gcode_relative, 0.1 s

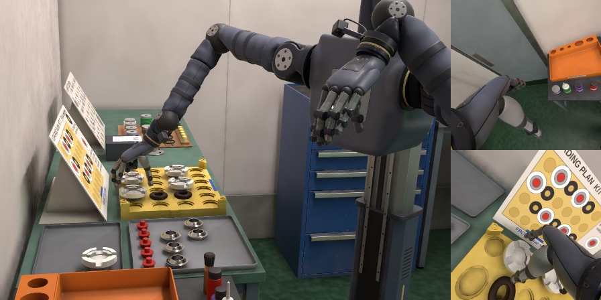R 353 -616 900, 0 0 -100, 86 -51 0, 90, tips 15 -5 125, 24 99 127, 6 100 126, -10 42 57, -22 41 51. L 468 249 1272, 0 0 -100, -100 0 0, 96, tips 15 12 123, 21 -106 124, 4 -106 125, -13 -107 122, -28 -104 102. Base. Camera 1276 875 1524, -63 -72 -28, -76 65 3

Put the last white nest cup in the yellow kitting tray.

T1 G91 G1 X8.2 Y19.1 Z2.2 A-0.1 B0.0 C-2.0 S94.9
T1 M100 (index) -0.2 1.3 -0.6
T1 M100 (ring) 0.0 -0.1 4.7
T1 M100 (little) 0.9 -1.4 3.7
